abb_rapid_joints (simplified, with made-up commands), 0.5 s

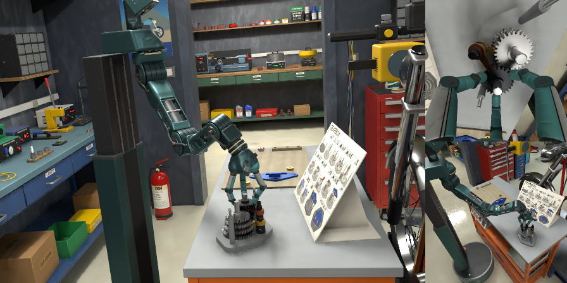R joints 39 42 76 20 -83 151, 542 -321 108, 0 0 -100, -99 11 0, 50, tips 0 -28 150, 31 18 152, -31 18 152. Torso joints 725. Base. Camera 972 -1595 633, -37 90 -24, 93 36 -9
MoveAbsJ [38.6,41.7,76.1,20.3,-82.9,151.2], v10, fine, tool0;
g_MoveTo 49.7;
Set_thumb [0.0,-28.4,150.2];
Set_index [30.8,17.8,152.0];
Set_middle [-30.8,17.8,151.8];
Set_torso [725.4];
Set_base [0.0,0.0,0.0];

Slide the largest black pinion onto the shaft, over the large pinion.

MoveAbsJ [38.5,43.1,78.8,20.1,-86.7,152.7], v50, fine, tool0;
g_MoveTo 64.4;
Set_thumb [0.0,-39.9,152.1];
Set_index [34.8,20.3,152.1];
Set_middle [-34.6,20.3,152.0];
Set_base [-0.1,0.0,0.0];
